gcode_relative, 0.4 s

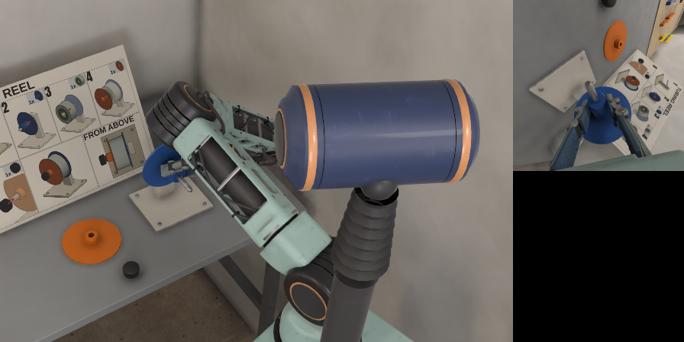R 571 -202 869, 73 29 -62, 20 78 59, 35. Base. Camera -378 739 2218, 43 -56 -71, -75 -66 7

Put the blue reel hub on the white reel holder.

G91 G1 X3.3 Y-1.2 Z0.2 A0.1 B0.1 C0.2 S26.4
M100 (base) -0.3 0.1 0.0
